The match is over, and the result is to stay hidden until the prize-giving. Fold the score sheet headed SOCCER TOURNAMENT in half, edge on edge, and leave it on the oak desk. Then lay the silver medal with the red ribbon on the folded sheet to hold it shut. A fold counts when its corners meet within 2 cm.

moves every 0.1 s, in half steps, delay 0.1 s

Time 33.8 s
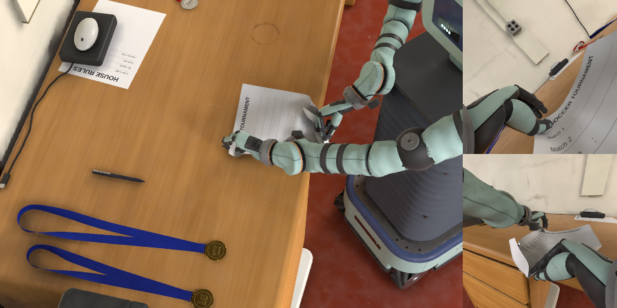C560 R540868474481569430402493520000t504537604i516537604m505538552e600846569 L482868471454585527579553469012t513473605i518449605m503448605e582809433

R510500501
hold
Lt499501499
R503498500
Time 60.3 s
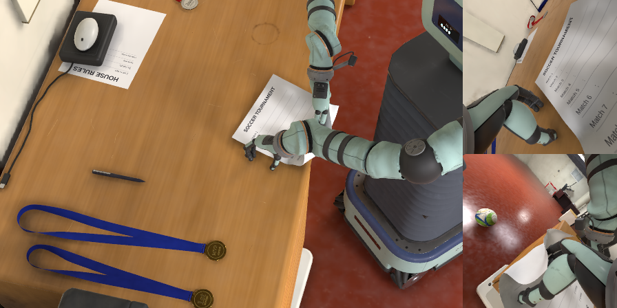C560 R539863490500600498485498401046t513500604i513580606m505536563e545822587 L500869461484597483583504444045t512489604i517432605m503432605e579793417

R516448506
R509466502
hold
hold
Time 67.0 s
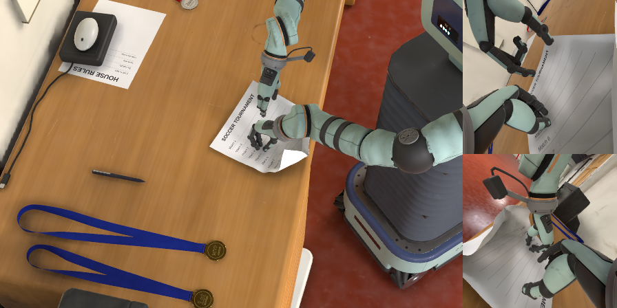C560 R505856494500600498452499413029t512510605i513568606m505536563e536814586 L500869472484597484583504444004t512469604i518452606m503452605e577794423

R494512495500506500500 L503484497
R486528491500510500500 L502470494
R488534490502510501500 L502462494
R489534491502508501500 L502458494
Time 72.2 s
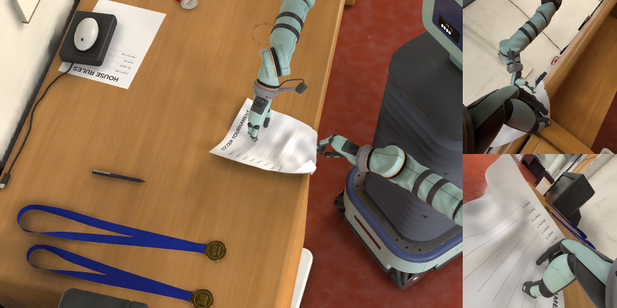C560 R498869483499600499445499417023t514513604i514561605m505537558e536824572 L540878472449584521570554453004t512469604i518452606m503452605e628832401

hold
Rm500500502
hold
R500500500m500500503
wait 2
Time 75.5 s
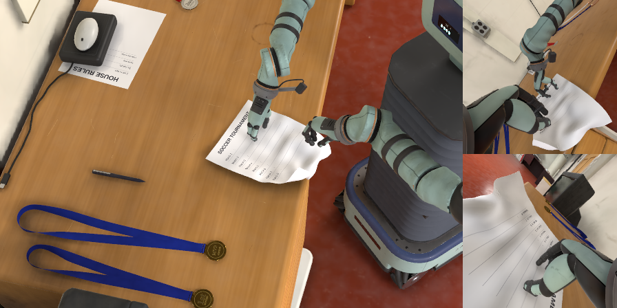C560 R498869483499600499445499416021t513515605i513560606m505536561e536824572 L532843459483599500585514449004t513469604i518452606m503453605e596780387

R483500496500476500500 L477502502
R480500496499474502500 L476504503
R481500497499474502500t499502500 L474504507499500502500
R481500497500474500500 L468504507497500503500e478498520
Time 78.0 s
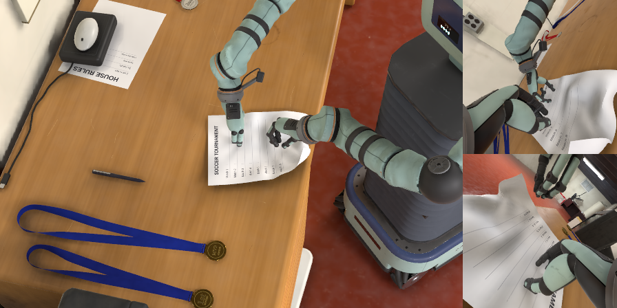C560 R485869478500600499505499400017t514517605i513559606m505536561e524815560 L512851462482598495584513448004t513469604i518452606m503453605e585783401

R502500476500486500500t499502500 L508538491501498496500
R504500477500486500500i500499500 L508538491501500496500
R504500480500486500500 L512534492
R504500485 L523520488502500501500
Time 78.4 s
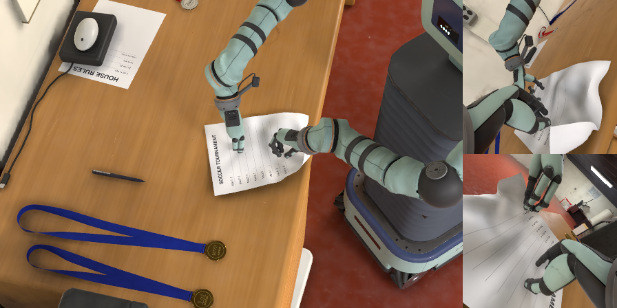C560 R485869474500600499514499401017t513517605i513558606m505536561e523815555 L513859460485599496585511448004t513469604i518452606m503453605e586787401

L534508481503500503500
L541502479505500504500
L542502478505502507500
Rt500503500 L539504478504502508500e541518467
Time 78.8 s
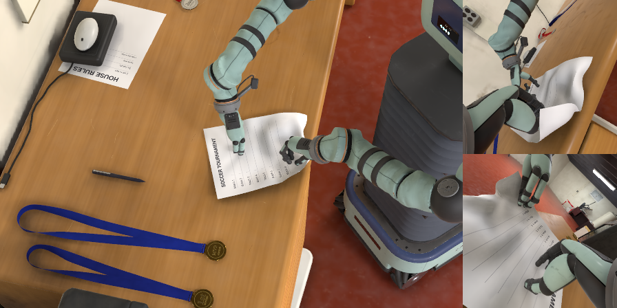C560 R485869473500600499516499401017t513517605i513558606m505536561e523815552 L521862457482598498585514449004t513469604i518452606m503453605e592791395

L539506478505502509500
L541512479507502511500
Ri500499500 L540516481510502513500
L534520481511502517500
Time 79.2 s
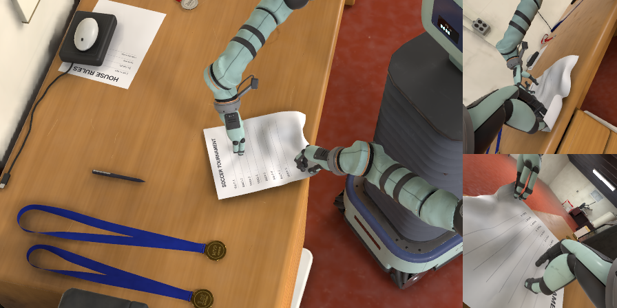C560 R485869473500600499516499401016t513518605i513558606m505536561e523815552 L530864452473596504582525448003t513469604i518452606m503453605e606800386

L531526482512502520500
Ri500498500 L527532486512502523500
Rt500503500 L522538490513502524500
L512538495515504523500
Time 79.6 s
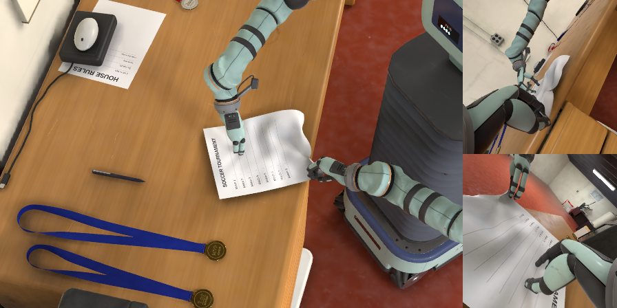C560 R485869473500600499516499401016t513518605i513557606m505536561e523815552 L534870449460591512576540450003t513469604i518452606m503453605e619812385

L505532497512502520500
Rt500503499i500498499 L503520500507500514500
hold
L500500500i500502499
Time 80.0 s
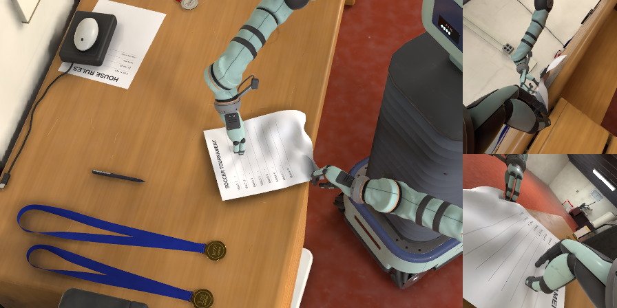C560 R485869473500600499516499401011t514522604i513555605m505536561e523815552 L535876448450584519570553452004t513469604i518451606m503453605e631826391

Rt499500500
Lm500499500
hold
hold
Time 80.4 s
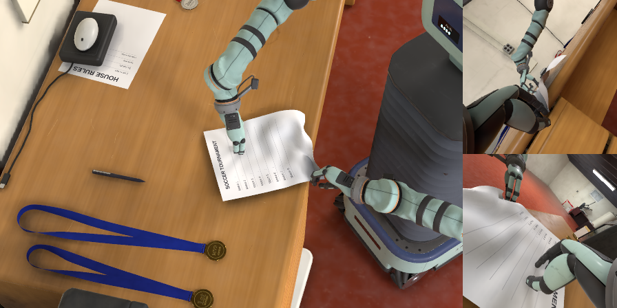C560 R485869473500600499516499401011t514523604i513555605m505536561e523815552 L535876448450584519570553452003t513469604i518453605m503453605e631826392

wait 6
L500498503
hold
hold
Li500500501
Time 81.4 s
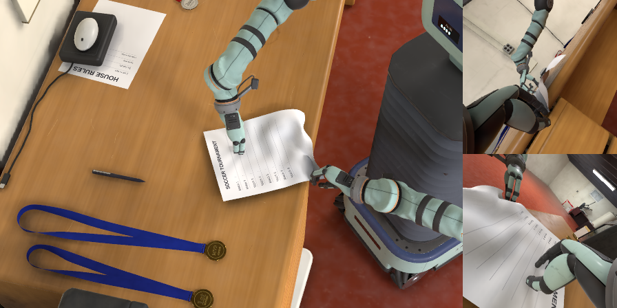C560 R485869473500600499516499401010t514523604i513555605m505536561e523815552 L535876449450584519570553452003t513469604i518453605m503452605e631826392

hold
hold
Lm500500501
Li500500499
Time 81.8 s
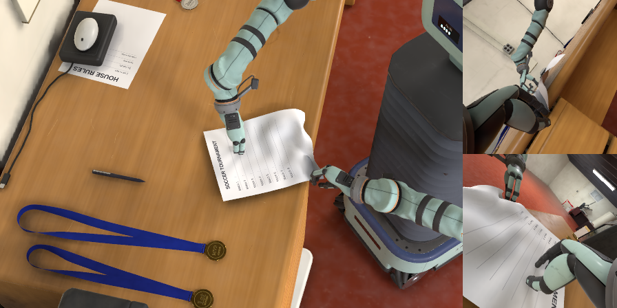C560 R485869473500600499516499401010t514523604i513555605m505536561e523815552 L535876449450584519570553452004t513469604i518452606m503452606e631826392

hold
L500494500498500499500
L504474498495500491500
Rt499496500i499505500m500500501 L510452498491498482500m500500499
Rt499489500i499510500 L515438497489496475500
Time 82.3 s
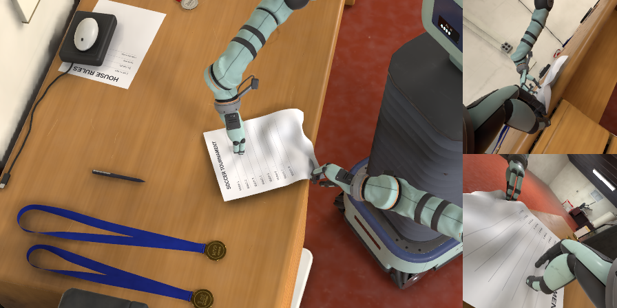C560 R485869473500600499516499401011t513523604i513555605m505536561e523815552 L536872448454587517573548451004t513469604i518452605m503452606e629823389

R503500503t499482500i500512500 L520428498489494470500
R507500514497506500500t499480500i500514500 L526424501490494468500e439378464
R512500523500512500500t500483499i500509500 L529424503493494465500e442378475
R517500533500516500500t501487499 L527424505496492465500e451386487
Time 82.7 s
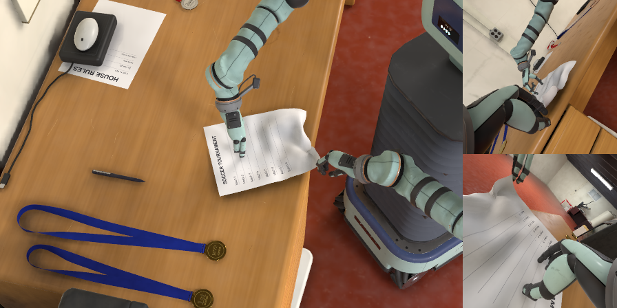C560 R485869474500600499513499401033t512507604i513569605m505536562e523815554 L541858448473596509583528452004t513469604i518452605m503452605e618801380

R519500537498520499500i500501500 L526430503496492468500e460398495
R519498540500522500500t501497500 L517456501495496481500e473434501
R521498541500522500500t501500501
R522498539500522500500t500503501 L502496501500500497500
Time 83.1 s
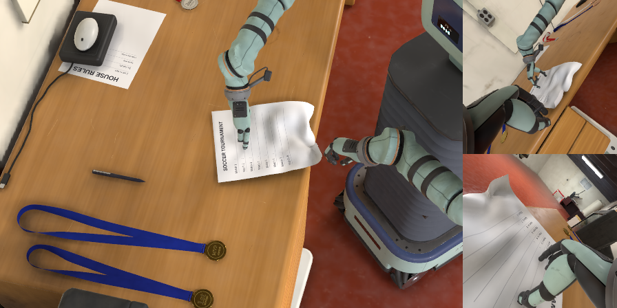C560 R489869482500600499498499400043t513499603i512572605m505536562e526815565 L545847448490599505589511455004t513469604i518452605m503452605e610781378

R520498538500520500500t500505501
R520498538498520499500t501506500
R520498538498522499500t501506500
R520500535500520500500
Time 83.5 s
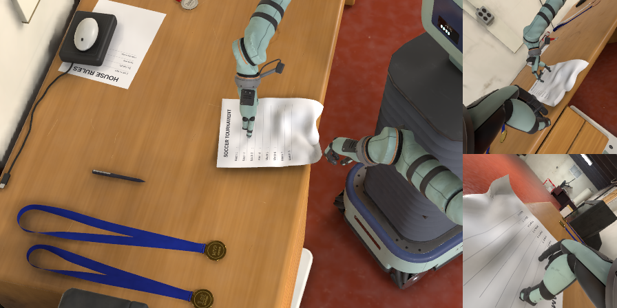C560 R494869491499600499480498402036t512506604i513572605m505536562e531814578 L545847448491599505589510455004t513469604i518452605m503452605e610780378

R517500530500518500500t501503500
R510500519t502501500
hold
hold
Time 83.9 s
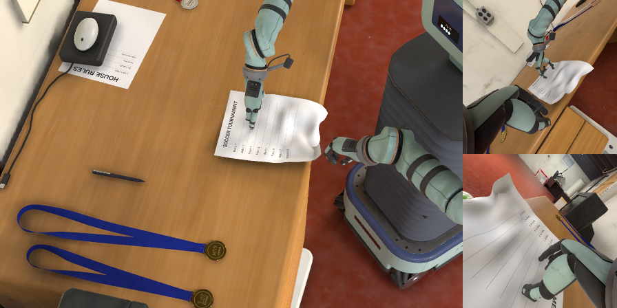C560 R496869495499600499472499404032t513510604i513572605m505536562e533814583 L545847448491599505589510455004t513469604i518452605m503452605e610780378

Rt501498501
Rt501497501
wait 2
Rt501497500 Lt506498500i500493502m500498501
Rt501496500 Lt526488495i502472502m500486504
Lt538474484i504446491m499452502
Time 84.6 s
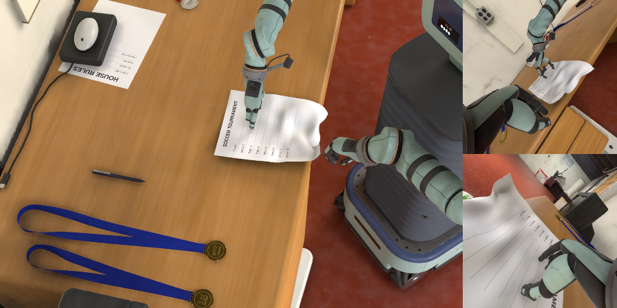C560 R496869495499600499472499404033t513508605i513572605m505536562e533814583 L545847448491599505589510455006t517468605i518448606m503451606e610780378

Lt534462472i504442479m500437491
Lt513458465i503456475m501442480
Lt494467472
Rt500497500 Lt491482484
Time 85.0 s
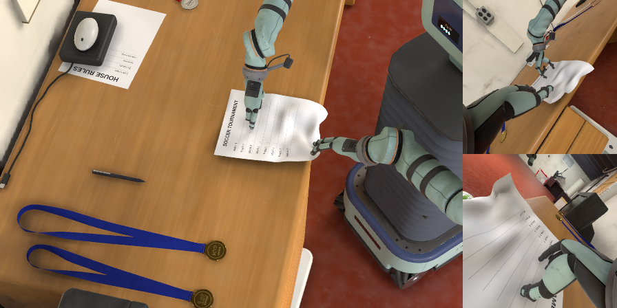C560 R496869495499600499472499404034t513507605i513572605m505536562e533814583 L545847448491599505589510455031t558432579i522388590m503389601e610780378

Lt494492493i500498497m500494493
Lt497497497i500498497m500495494
R508500499 L513502506500498500500t498499500i500498498
R518500497 L527510515498496499500i500498498
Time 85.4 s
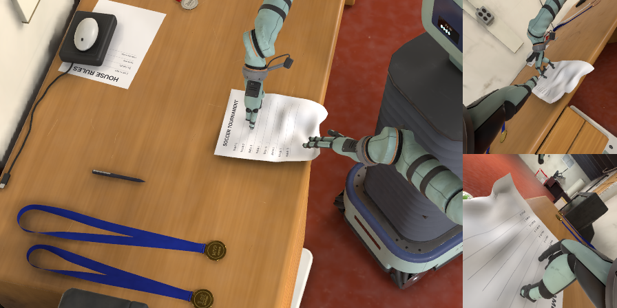C560 R496869495499600499472499404035t513507605i513572605m505536562e533814583 L545847448491599505589510455023t548413562i523381583m504373588e610780378

R524500497 L537514521498496496500
R525500495 L542518522498496496500i500499499
R519490495498500499500t501500500 L545520525498496496500
R513476497498500496500t502501500 L549522528498496496500
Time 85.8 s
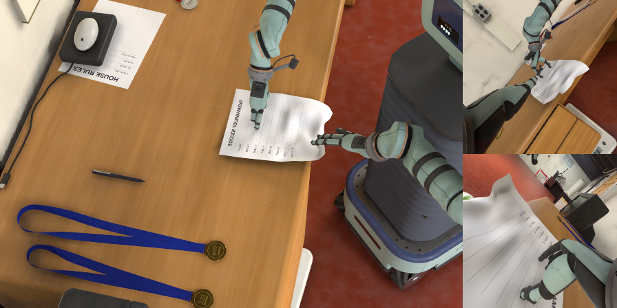C560 R500869494499600499472499404037t512504604i513572605m505536562e534814583 L552850452493600503590508458025t547413563i523379581m504371585e611786378

R507472498496500486500t500502500 L551524530498494493500
R509478495493498474500t500502500 L551526530498494493500e498538514
R511486493491496467500 L547530531498496496500e499542517
R511492493491496464500 L541534532498496496500e498548522
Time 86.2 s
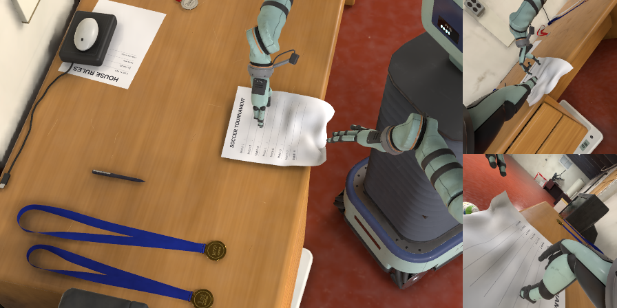C560 R502865494510599496472499404036t513506604i513572605m505536562e533812584 L563856458497600502592504462025t547413563i523378580m504371585e611795380

R514496493491496464500t500501500 L533540533498496496500e497552526
R514498493490496465500 L526544535500496497500e497552529
R512498495491496467500 L515546531498498499500
R514498493493496465500 L504544527
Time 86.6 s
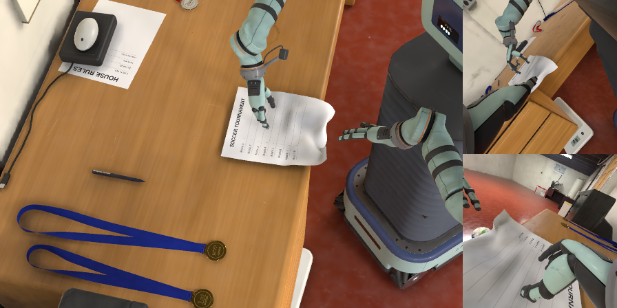C560 R505864492537592490475499403035t513506604i513572605m505536562e531812580 L570865465500600501594501465025t547413563i523378580m504371585e611806386

R514500493491496464500 L498542524
R514502493491496464500 L496538523
R511506493493498471500 L496534517
R509512495494498479500 L497530516
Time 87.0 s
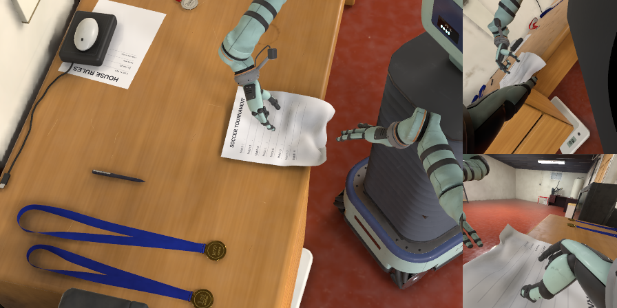C560 R509865490563576485478499402035t513507604i513572605m505536562e530817573 L570876471500600500594500465025t547413563i523378580m504371585e610816393

R507510498497498487500 L499518510
L502504504
R503498500500500500500
R503498500
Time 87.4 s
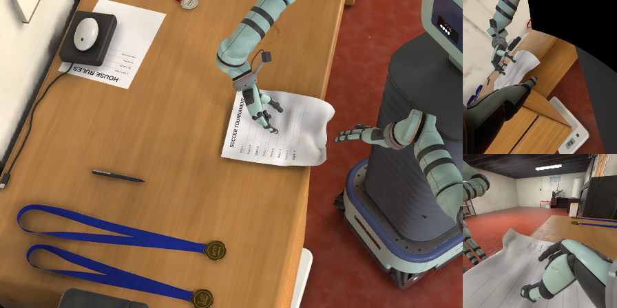C560 R510867490569571485479499402035t513507604i513572605m505536562e530818571 L569880473500600500594500465025t547413563i523378580m504371585e610818395

hold
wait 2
R500496500
hold
hold
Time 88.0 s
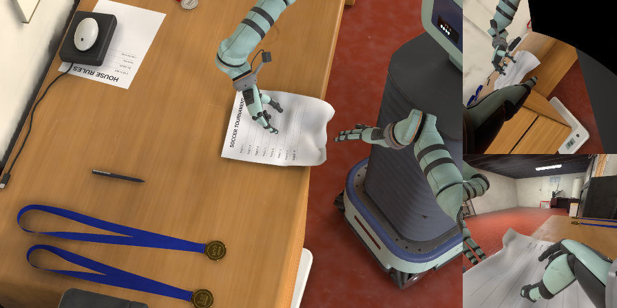C560 R509867490569571484479499402035t513507604i513572605m505536562e530818571 L569880473500600500594500465025t547413563i523378580m504371585e611818395

Rt500499500i500501500 L492498504e488494505
R503498500t500494500i500506500 L484498507500498500500e481494510
R502502501t500489500i500511500 L481496507
R500504503 L481496507500498500500
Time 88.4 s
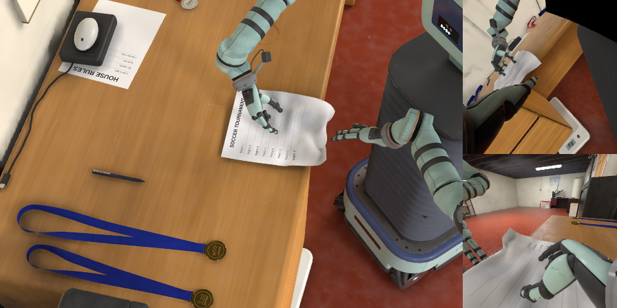C560 R509867490569571484479499402037t513505604i513574605m505536562e530818571 L567880474500600500594500465025t547413563i523378580m504371585e608817396

R500504503i500505500 L479496509500496500500
R500506503 L479496509
R500506503 L481498507
R500506503 L482496506502498501500
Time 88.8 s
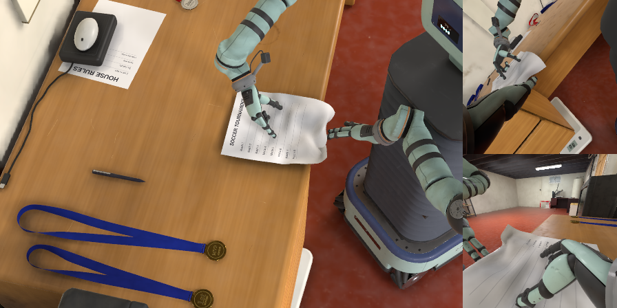C560 R509869491569571484479499402052t513496604i512583605m505536562e531819570 L562880476500600500595500467025t547413563i523378580m504371585e605817399

L488484505
L492470504
Rt499500500 L492458501
L489452501m500500501e478472495
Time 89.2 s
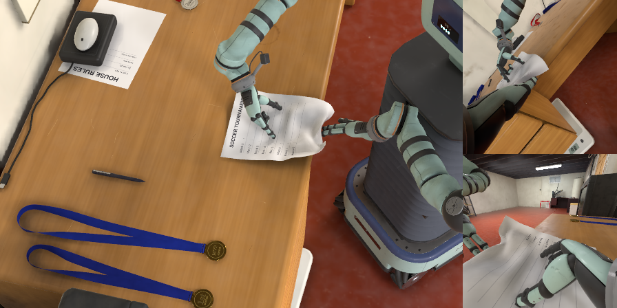C560 R509870491569571485479499402052t514496604i513583605m505536562e531819570 L559877477500600500595500468025t547413563i523378580m504371585e603816400

L486450504m500499499e474468499
Rt498500500 L483452504
L478454505
L471458507
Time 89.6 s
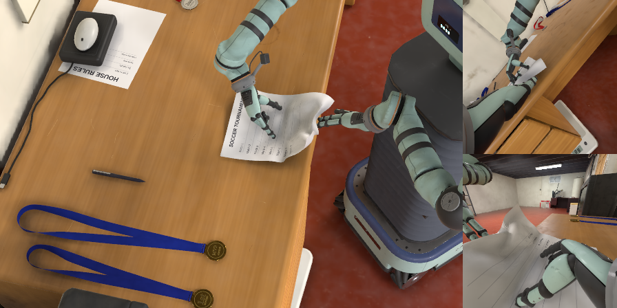C560 R508870491569571485479499402052t514496604i513583605m505536562e531819570 L555867478500600500595500468025t547413563i523378580m504371586e599810399

L465464507
L461472506
L457486508
L454500508
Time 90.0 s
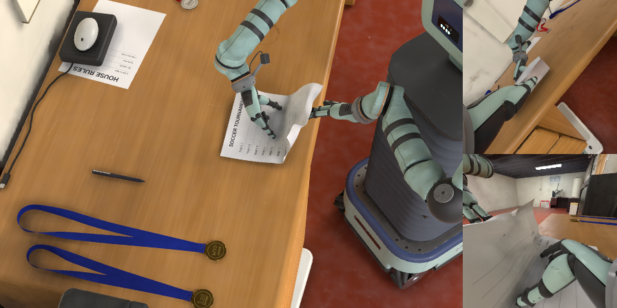C560 R509870491569571485479499402052t513496605i513583605m505536562e531819570 L547860480500600500595500468026t547413563i523378580m504371585e593805402

Rt498500500 L453506510
L454508508
Rt497500500 L457510508
L460512508
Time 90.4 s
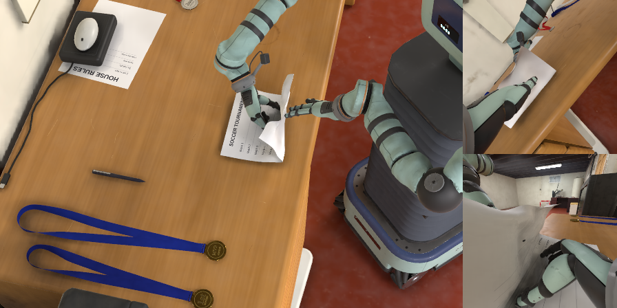C560 R509870491569571485479499402052t513496605i513583605m505536562e531819570 L537861482500600500595500468026t547413563i523378580m504371585e589804407

L465512507
L472510505
L485506503
Le493494505
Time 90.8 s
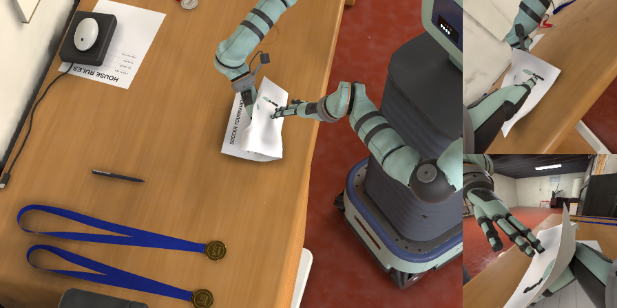C560 R508869491569571484479499402052t513496605i513583605m505536562e531819570 L528864484500600500595500468025t547413563i523378580m504371586e586805412

hold
Rt498500499
hold
hold
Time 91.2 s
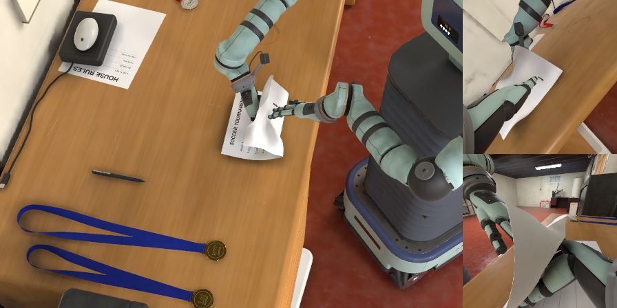C560 R508870491569571485479499402052t513495604i513583605m505536562e531819570 L527865484500600500595500468026t547413563i523378580m504371585e585804412

L504496498
hold
hold
hold
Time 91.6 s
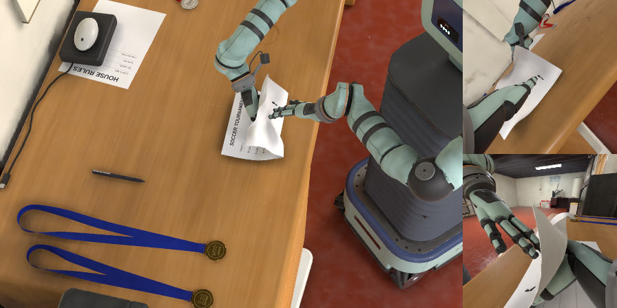C560 R509870491569571485479499402052t513495604i513583605m505536562e531819570 L528865483500600500595500468026t547413563i523378580m504371585e585804412

hold
R491494505 L500500497489500501500
R480488512500500503500t497501501 L497502495479500503500
R470488520500500506500t498501501 L495502496475500505500
R466490529500500506500t501501500 L496502499475500505500
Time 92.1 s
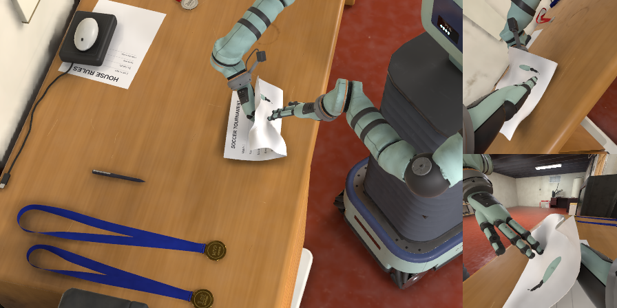C560 R505869493568572485479499402052t511495604i513583605m505536562e530818570 L527865482498600490595498468026t547413563i523378580m504371585e584803414

R466490547502500510500t502500500 L498500499485498503500
R472488565504500514500
R488486579504500517500
R503486589505500519500
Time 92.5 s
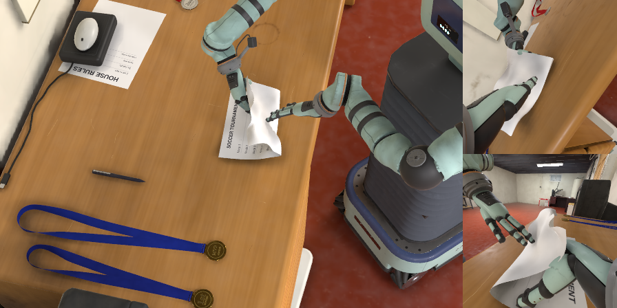C560 R498867505562577486479499402052t512495604i513583605m505536562e529815574 L526866482497598481595497469026t547413563i523378580m504371585e582802418

R510488594503500521500 L503496500
R511486593505500519500
R515478588506502521500 L496504499
R519470584506506524500 L491512498
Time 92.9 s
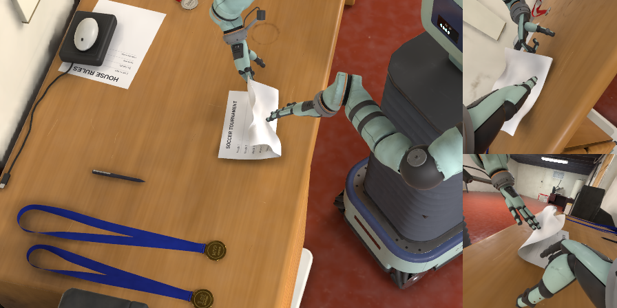C560 R499864528546588489478499402052t512495604i513583605m505536562e539806596 L525866482497598481595497469026t547413563i523378580m504371585e582802419

R528462576505512525500 L493514499
R534454565507516526500 L493514499
R536452559509518526500 L494514500
R534454552508518525500 L497516500
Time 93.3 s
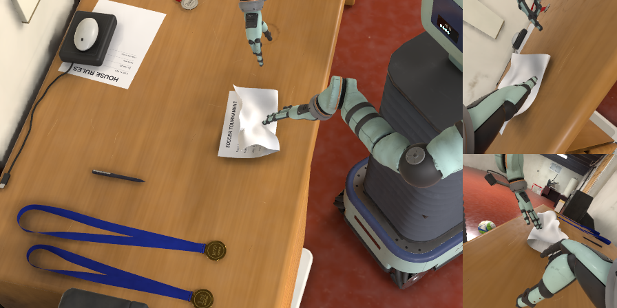C560 R505855543526596490467499405052t512495604i513583605m505536562e553789613 L523870482497598481595497469026t547413563i523378580m504371585e582804421

R524470531504510514500 L500514500
L501510498
R500498500500500500500 L498506499
R500498500
